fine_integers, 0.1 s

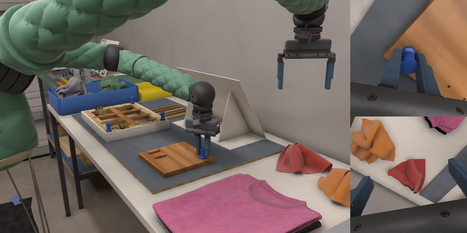R 734 -624 321, 1 0 -100, -63 78 0, 110. L 657 -309 50, 0 0 -100, -34 94 0, 21. Base. Camera -107 -1094 530, 61 74 -30, 76 -64 -4
73396,-62436,32145,-10399,29588,-8,11000,65699,-30913,4955,5410,-30898,43,2083,0,0,0

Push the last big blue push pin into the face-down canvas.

73411,-62438,32155,-10401,29590,3,11000,65724,-30851,5945,5417,-30912,57,0,10,4,3
